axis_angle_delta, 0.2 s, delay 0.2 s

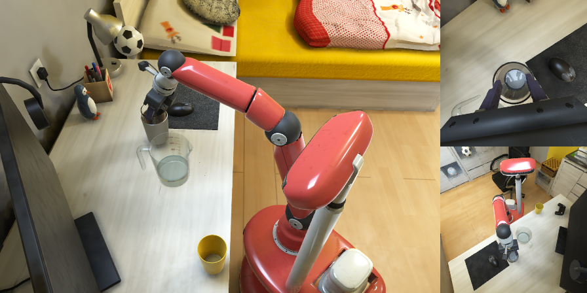R 552 228 148, 38 18 -91, 42 -91 0, 51. Camera -177 589 877, 49 -43 -76, -67 -74 -1

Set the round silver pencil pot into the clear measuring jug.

position: 0.0 0.0 4.1; rotation: -0.07 -1.00 -0.03 0.6; gripper: 6.2
